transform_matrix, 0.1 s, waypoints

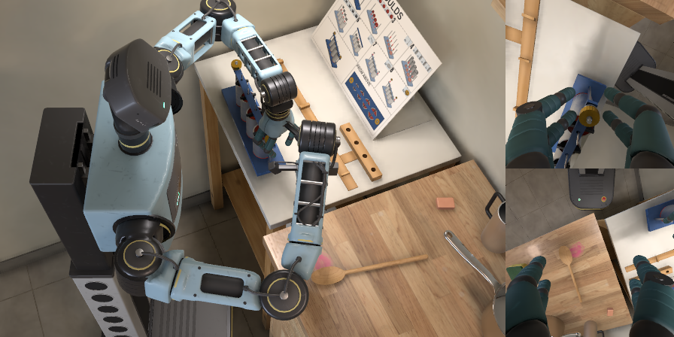R 411 -18 268, 0 0 -100, 0 100 0, 112, tips 19 -66 131, 19 66 131, -19 66 131, -19 -66 131. L 349 208 138, 0 0 -100, -74 -67 0, 37, tips 19 26 131, 19 -27 131, -19 -27 131, -19 27 131. Base. Camera 277 -747 1550, 1 53 -85, 100 -1 0
right matrix: -1.000 -0.001 -0.001 0.411 -0.001 1.000 -0.003 -0.018 0.001 -0.003 -1.000 0.268; gripper: 0.112; thumb: 0.019 -0.066 0.131; index: 0.019 0.066 0.131; middle: -0.019 0.066 0.131; ring: -0.019 -0.066 0.131
left matrix: 0.672 -0.741 0.001 0.349 -0.741 -0.672 -0.001 0.208 0.001 0.000 -1.000 0.138; gripper: 0.037; thumb: 0.019 0.026 0.131; index: 0.019 -0.027 0.131; middle: -0.019 -0.027 0.131; ring: -0.019 0.027 0.131
base: 0.000 0.000 0.000

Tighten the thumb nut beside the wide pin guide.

right matrix: -1.000 -0.001 0.000 0.411 -0.001 1.000 -0.002 -0.018 0.000 -0.002 -1.000 0.268
left matrix: 0.862 -0.508 0.000 0.353 -0.508 -0.862 -0.001 0.213 0.001 0.001 -1.000 0.138; gripper: 0.036; index: 0.019 -0.026 0.131; ring: -0.019 0.026 0.131
base: 0.000 0.000 0.001
